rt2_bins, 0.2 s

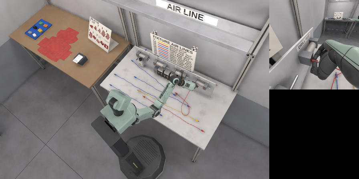R 785 -56 185, 56 10 -83, 17 -99 0, 0, tips 20 42 128, 24 67 131, 8 54 75, -14 52 67. Base. Camera -129 -599 1925, 24 46 -86, 73 -67 -15

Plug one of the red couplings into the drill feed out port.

0 124 127 128 128 128 128 254 128 128 128 128 128 128 128 128 128 128 128 128 128 128 128
